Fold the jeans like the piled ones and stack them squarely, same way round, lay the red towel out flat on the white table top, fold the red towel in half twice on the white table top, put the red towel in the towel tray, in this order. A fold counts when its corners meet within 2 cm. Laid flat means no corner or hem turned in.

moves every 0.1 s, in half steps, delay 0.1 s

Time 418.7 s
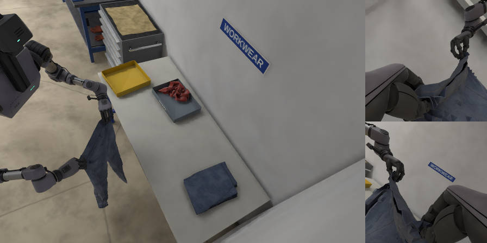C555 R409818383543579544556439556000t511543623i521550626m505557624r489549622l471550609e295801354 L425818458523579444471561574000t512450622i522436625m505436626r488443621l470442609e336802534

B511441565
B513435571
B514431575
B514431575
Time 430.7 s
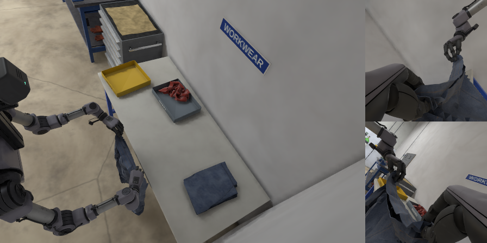C555 R481843384503581559506441580000t511543623i521550625m505558624r489549622l471550609e408806303 L445844448549581469432559544000t512450622i522437625m505436626r488443621l470442609e340805433

hold
L501498503
R501496498
hold
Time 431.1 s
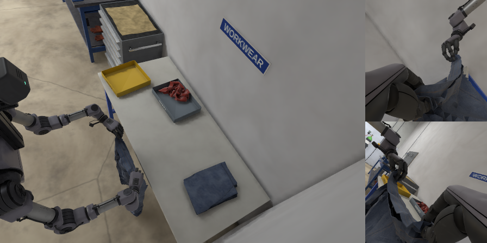C555 R481848383503582558505442582000t511543623i521550625m505558624r489549622l471550609e408806305 L445848448548582469432557546000t512450622i522437625m505436626r488443621l470442609e342805433

B503500500
B511500500
B521500500
B531500500
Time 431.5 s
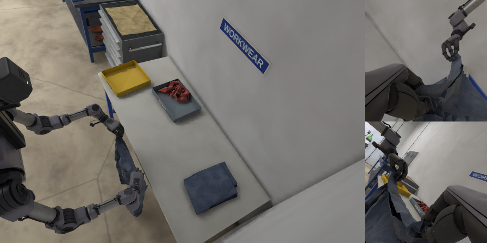C555 R483848384503582557505442582000t511543623i521550625m505558624r489549622l471550609e410806305 L447849449548582469432557546000t512450622i522437625m505436626r488443621l470442609e343805433

B539499501
B547499501
B554499501
B561499500
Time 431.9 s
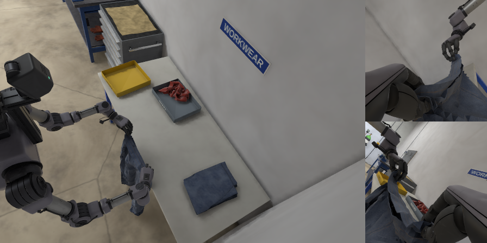C555 R498848392503582558505442582000t511543623i521550625m505558624r489549622l471550609e423806312 L462848457548582469432557546000t512450622i522437625m505436626r488443621l470442609e357805441

B566499501
B570499501
B570499501
B571499501
